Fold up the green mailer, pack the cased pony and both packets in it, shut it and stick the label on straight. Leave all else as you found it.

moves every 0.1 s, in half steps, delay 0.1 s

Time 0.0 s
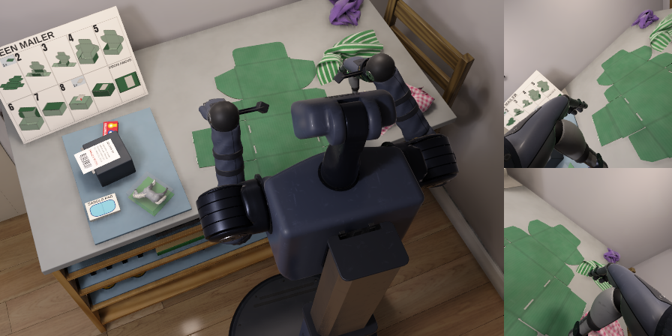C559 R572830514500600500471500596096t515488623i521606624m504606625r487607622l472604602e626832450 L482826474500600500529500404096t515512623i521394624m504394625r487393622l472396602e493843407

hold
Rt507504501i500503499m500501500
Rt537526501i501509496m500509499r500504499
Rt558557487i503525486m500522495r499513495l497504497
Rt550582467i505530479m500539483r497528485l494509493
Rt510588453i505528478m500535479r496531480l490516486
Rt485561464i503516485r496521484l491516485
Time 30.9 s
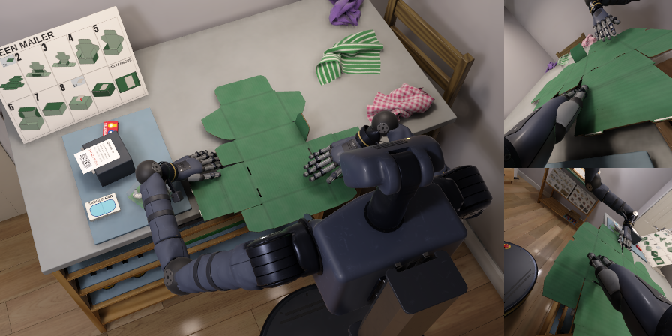C559 R567876471494600498405494469029t556604574i527644597m504653602r482645597l460623585e651857435 L463885463518598505424517437029t555396574i526357598m504347602r483355597l460377585e460846374

R476526542 Li500499498
R492544519 Li500499498
R501552506 L501498498
R500546503 L501496498
R500532500 L507476501m501500500
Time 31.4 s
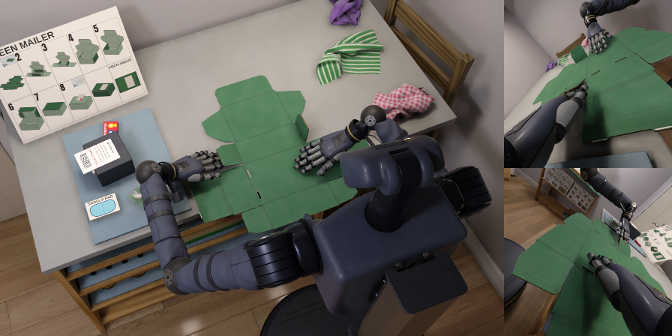C559 R562884479492600498405492469032t556604574i527645595m505657597r483646596l460623585e644857440 L463885462518598505424517437028t555396574i526359600m504347602r483355597l460377585e460846374

R501524498m499496505 L515458504
Ri499497504m498496506r500497504 L531452515
Rm498495507r500496505 L549458525
Ri499496505m498494508 L564476532m501498498
Ri499495506m498492509r499496505 L567498535m501497497
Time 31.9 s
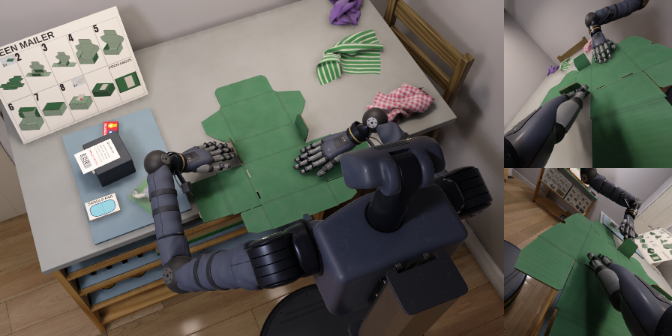C559 R562886480488599498406488469033t556604574i527646593m505659595r483648594l460623585e644857438 L471875466517598505424517437027t555396574i526359600m504349604r483355597l460377585e460845375

Ri499494506m498492510r499495505 L561522530m501497496
Ri499494506m498491510r500494506 L549540525m501498497
Ri499494506m498490511 L534546518m501498497
Ri499495506m498490512r500495506 L524540512m501499499
Ri499496505m498490511r500495506 L511524506
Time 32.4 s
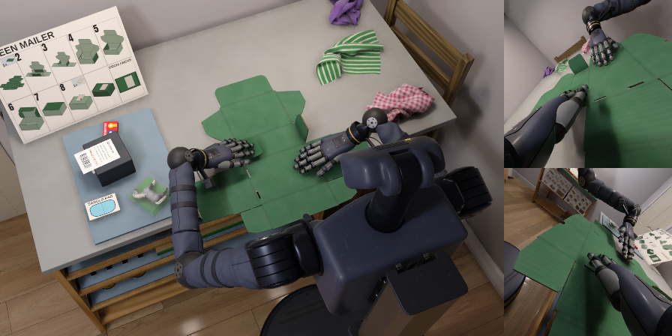C559 R562885479488599498406488469031t556604574i527644595m505657598r482645596l460623585e644857439 L485882472518598505425517437029t555396574i526359600m505345599r483355597l460377585e466849380

Rm498489512 L502510504i501498497m500501501
Ri499495506m498488513 Li501498497m499502502
Rm498488513 Li501498496m499502503
Ri499495506m499487513 L497502500i501497496
Rm499486514 L481492492499502502500i501497495m499503503
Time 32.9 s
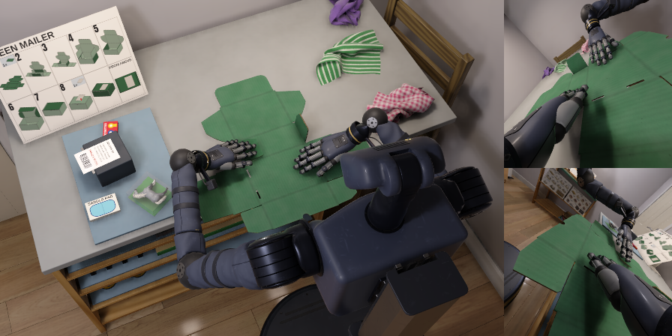C559 R561885479487599498406487469031t556604574i526644596m504656599r482645597l460623585e644857438 L486884472518598506425518437030t555396574i526358600m505345600r483355597l460377585e468850380

L461480484i501497495m499503503
Ri500495505 L439464476i500499498
Rm499486514 L431456467499502502500
Rm499485515 L434458451500504500500i500500499
Rr501496505 L446468433500506500500i500499499m500499499
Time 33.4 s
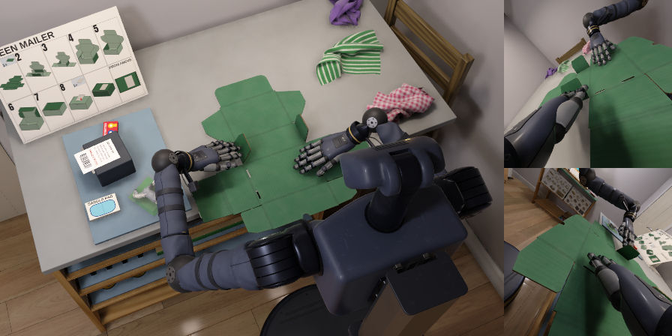C559 R561885479487599498406487469030t556604574i527643597m504655599r482645598l460623585e644857438 L473876465517598506423518438028t555396574i526360601m504348603r483355597l460377585e462846376

L467490414502508501500i500499499
Rm498484516 L486506400503508503500
Rr500497503 L495516392503510503500i500498498
Rm498483516 L496516388503510503500i500497496
Rm498483516 L498518389502510501500
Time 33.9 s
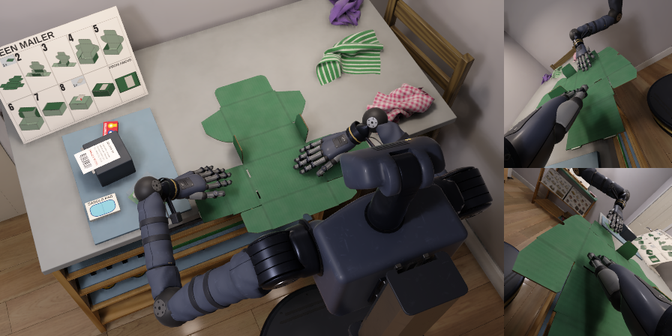C559 R561885479487599498406487469030t556604574i527643597m505655600r482644598l460623585e644857438 L467874443516598508419518444029t555396574i526359600m504347602r483355597l460377585e457843354

Rr501496503 L504518392500508503500i500499499e521482398
Rm498482517 L515522396500506503500i500500499
Rr501497503 L527530401500504500500i500499499
Rr501496505 L534538411i500499498
Ri499497504 L537546427
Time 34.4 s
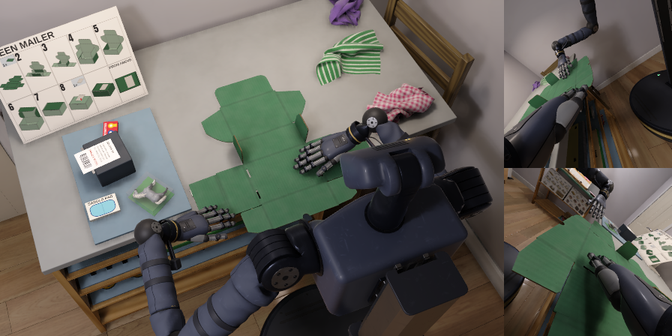C559 R561885479487599498406487469030t556604574i527643597m504655600r482644598l460623585e644857438 L470881411515598510415518450029t555396574i526357598m504347602r483355597l460377585e463838326

Rm498481517r500497503 L538552466
Rm498481517r500498502 L542552503i500501500
Ri500497503 L542528524i500501500
Rm499481517r501498502 L542498527i501496495
L529480518i501495494
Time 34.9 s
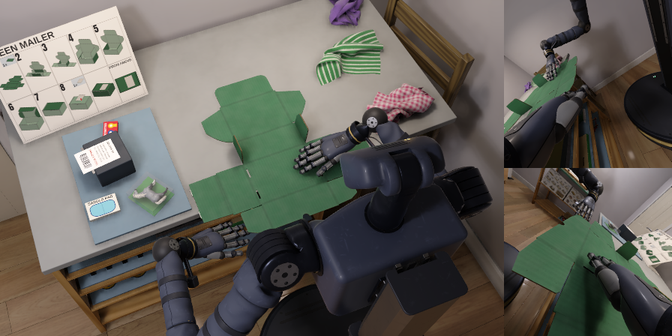C559 R561885479487599498406487469029t556604574i527643598m504654601r482644599l460623585e644857438 L481890407515598509415517450027t555396574i526362604m504347602r483355597l460377585e472840318

Rm499480518r501499502 L514472509
Ri499498502r501498502 L509460505
Rr501499501 L518448510m501499499
Rr500499501 L534446518
Rm498479518 L549454525
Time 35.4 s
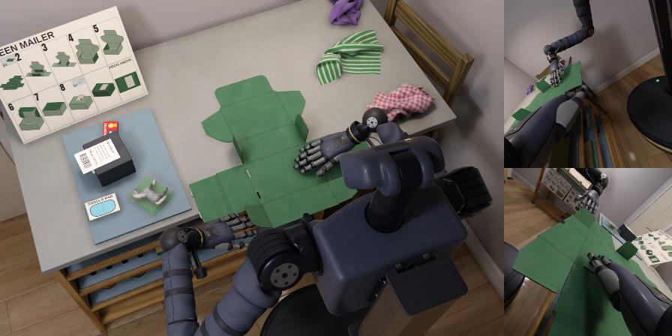C559 R561885479487599498406487469029t556604574i527643598m504654601r483644598l460623585e644857438 L486880409515599509415517450028t555396574i526360601m504348603r483355597l460377585e471840319

Ri500498502r500499501 L564474532m501498498
L573498534m501497497
Rm498479519 L566522530m501497496
Rr500500501 L554538526m501499498e526536522
Ri500499502m498478519 L536544519e528530513
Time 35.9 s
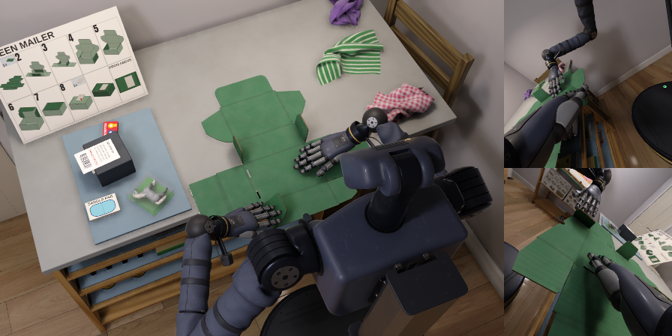C559 R561885479487599498406487469029t556604574i527643597m504654601r482644598l460623585e644857438 L502877416515599509415517450028t555396574i526359601m505346602r483355597l460377585e471844325

Rr500499501 L518536512m500499498e521518507
Rr501497503 L490510502m500499499
Ri499497503m499477520r501496504 L465484495
Ri499496503r500501498 L444462490i500497496
Ri500497502 L435452488m499501502
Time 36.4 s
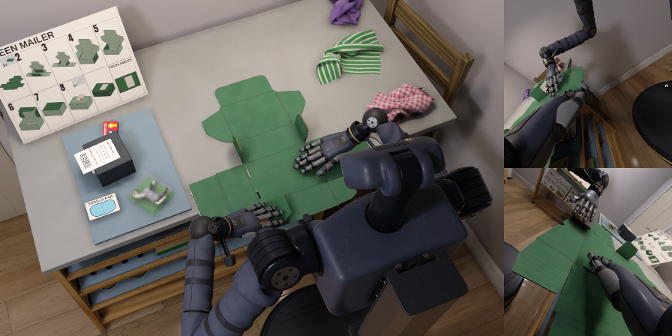C559 R561885479487599498406486469029t556604574i527642598m504654602r483643600l460623585e644857438 L502881417515598509415518450029t555396574i527359600m505344599r483355597l460377585e473846326

Ri500500499r500502497 L431442493499502502500i500501500m499502502
Ri500499501r500501497 L435436501495504503500i500497496m499502502
Rr500501496 L446432515491508508500
Rr500501496 L463434526490510510500
Rm499477519 L473444527490510510500
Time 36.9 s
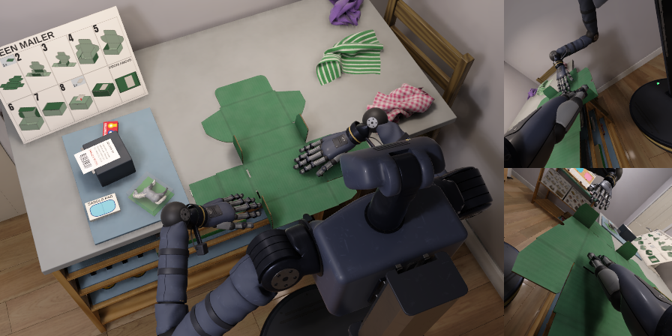C559 R561885479487599498406487469029t556604574i527642597m504654601r483644598l460623585e644857438 L486864417512599505413513453028t555396574i526359601m504347602r483355597l460377585e461837328

Rr500500499 L481460520492508506500
Ri500499501r500501501 L490478512495504503500i500501500
Rm498476520r500501501 Li501497497
Rr500500501 L500500503500500500500
Ri499499502
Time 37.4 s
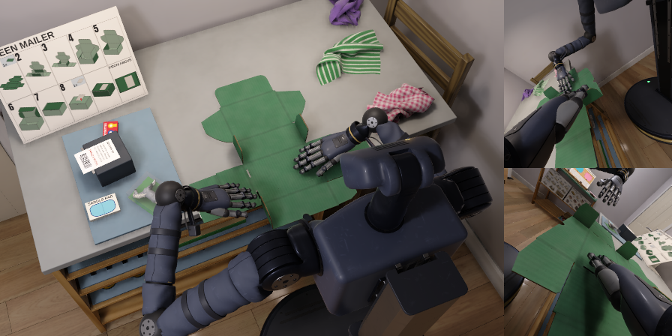C559 R561885479487599498406487469029t556604574i527643597m504654601r482646596l460623585e644857438 L482857420508600500410507457028t555396574i526361602m504347602r483355597l460377585e452831338

Rm498475520 Lt504503500i499504504m500508508r501507507l502503504
Ri500499501 Lt504505498i497511511m500513512r502512512l504505506
Ri500500501 Lt515508498i496509509m500513512r503512511l505504505
Rm499475521 Lt534519495i497513510m499514511r502513510l501506506
Lt534520495i499513509m499515509r500514509l498511509
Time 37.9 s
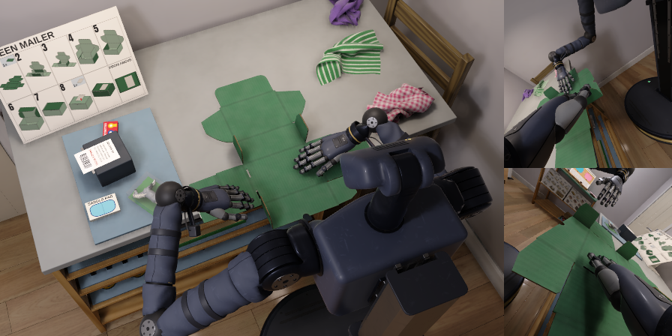C559 R561885479487599498406487469030t556604574i526643597m504654601r482645597l460623585e644857438 L483857420508600500410507457023t565402572i523368609m504360614r485367609l465381591e452831338

Ri500500499 Lt530524493i500514509m499515509r500515509l498511509
Ri500499500 Lt524527490i500515507m500516507r500515507l500512508
Ri500500499m499474522 Lt520527489i499515507m500516506r501516506l501512507
Ri500499501 Lt516527488i499515506m500517505r501516505l502512506
Ri500499502m499473522 Lt512529487i499516504m500517504r501516504l502513505
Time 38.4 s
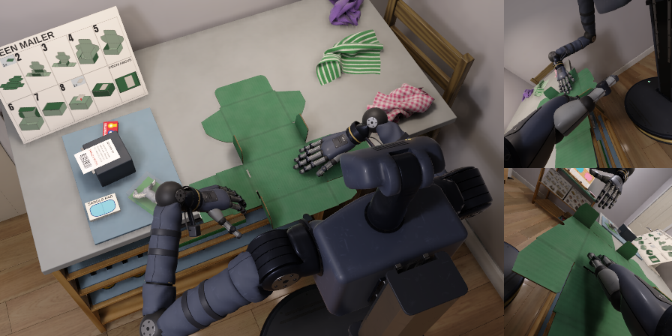C559 R561885479487599498406487469030t556604574i526644596m504654601r482645597l460623585e644857438 L483857420508600500410507457037t611441559i522391623m503385627r486391621l463400604e452832338

Ri500500501 Lt509530487i499515503m500517503r501515503l502513504
Lt507531486i499512502m500514501r501511501l502511503
Lt503531485i500510501m500510500r500508500l502508502
Ri500499501m499472522 Lt500527486i500507500m500507499r500505499
Li500505499m500506499r500505499
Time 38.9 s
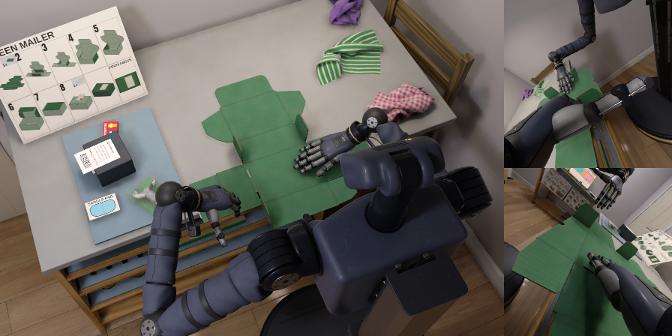C559 R561885479487599498406487469030t556604574i526644597m504654601r482645597l460623585e644857438 L483857420508600500410507457062t623487538i521413627m503408630r487411625l467417610e452832338

L499502504i500504499m501505498r500504499
Ri501501499 L499502507i500505499m501505498r500504498
Lm500504498r500504498
Ri501500500 Lm500505498r500503498
Ri500499501m499472522 Lm500504498
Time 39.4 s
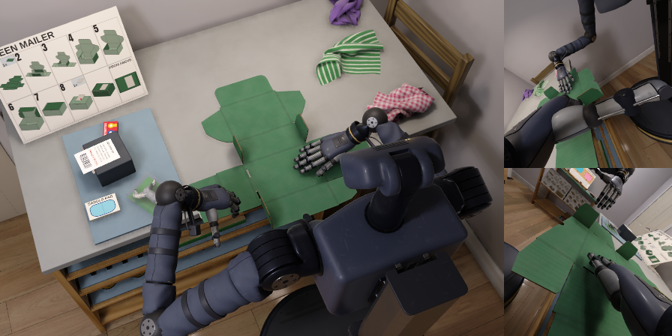C559 R561885479487599498406487469030t556604574i527644596m504654601r482645597l460623585e644857438 L483857420508600500410507457066t622499532i521420625m504416627r487418622l467418610e452832338

Lr500501500
R510510500
R514488499501502483500
R520464501501504486500
R526448506m500476517
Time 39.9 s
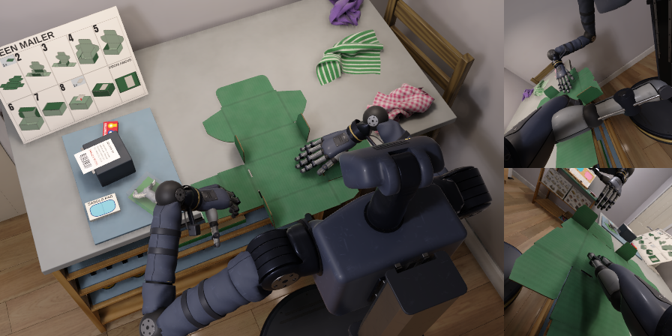C559 R562881479489599498405489470025t556604574i527643597m503645611r482645597l460623585e645857439 L482857420508600500410507457065t622499532i521420625m504420626r487419622l467418610e452832338

R543450517499506492500m500483510e517484517 L513498503
R566462533497510497500m500503498e533484507 L534494509500502503500
R587478545493514502500m501520487e549482497 L559492517503504505500
R597486552492514506500m501522484e553478492 L582490523505506507500e506528549
R596492556492514506500m501515488e546478494 L598488529504506508500e511538569
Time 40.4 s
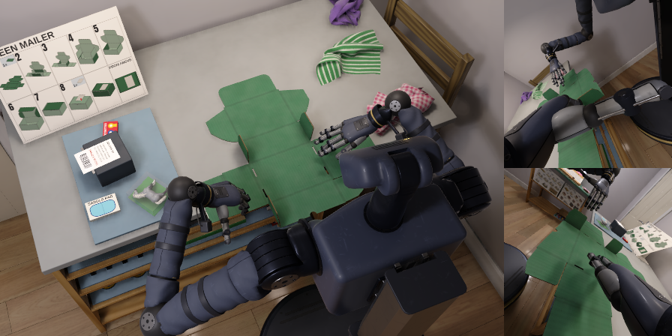C559 R579872487490599495403489479022t556604574i527643597m504639615r482645597l460623585e652853441 L491856423505600501409505459065t622499532i521420625m504420626r487419622l467418610e452833342

R589496562492514506500m500509491 L604486531504506508500e517540586
R557502578493512505500m500507493 L596498527503506505500e524542582
R514506597497508503500 L582524520503506505500e534542556
R479510604500504503500 L557550516
R462510606503502503500 L528566507
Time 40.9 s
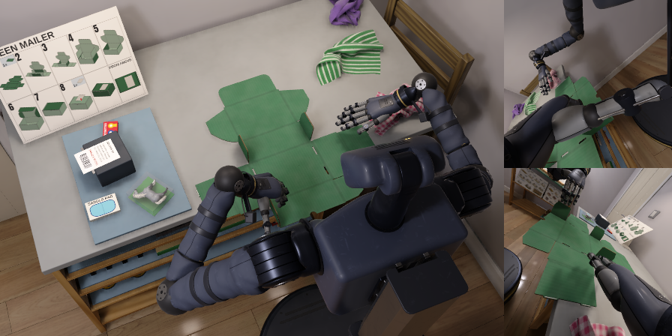C559 R593871507483598491402482489029t556604574i527643597m504653602r482645597l460623585e656847446 L516857430498600504407499464065t622499532i521420625m504420626r487419622l467418610e457844361

R457510602503502503500 L509568502
R456512601503504503500 L501558498
R457526587 L500548497
R459548557502502504500 L500546497
R465556530502500504500 L500544497
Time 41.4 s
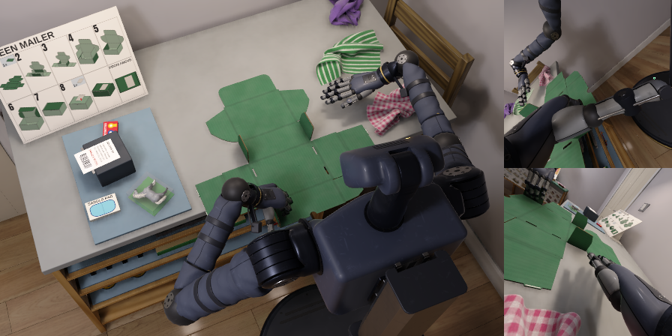C559 R582876533480598492403479491029t556604574i527643597m504654602r482645597l460623585e637838466 L518873430499600504407500464065t622499532i521420625m504420626r487419622l467418610e462848356

R474550512502500504500 L501540498
R473532501502500504500 L501528498
R464518491501500506500 L500514500
R446510481501500506500
R431510474501500508500
